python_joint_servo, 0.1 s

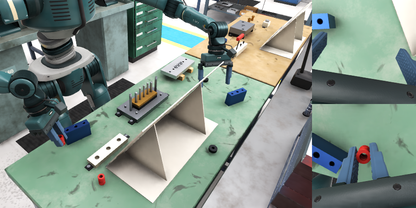R joints 40 81 -67 133 -122 61 28, 338 -285 77, 25 13 -96, 48 -88 1, 19. L joints 60 46 -60 77 -107 74 -14, 581 286 105, 25 -20 -95, -63 -78 0, 110. Torso joints 480. Base. Camera 858 -526 644, -44 64 -63, 80 60 5
right.servo_j([0.690, 1.412, -1.165, 2.318, -2.133, 1.071, 0.484])
right.gripper.move(0.019)
left.servo_j([1.044, 0.805, -1.052, 1.352, -1.866, 1.293, -0.248])
left.gripper.move(0.110)
torso.move(0.480)
base.move(0.000, 0.000, 0.000)

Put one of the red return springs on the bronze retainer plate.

right.servo_j([0.798, 1.319, -1.207, 2.311, -2.096, 1.156, 0.431])
right.gripper.move(0.008)
left.servo_j([1.049, 0.770, -1.029, 1.190, -1.891, 1.207, -0.233])
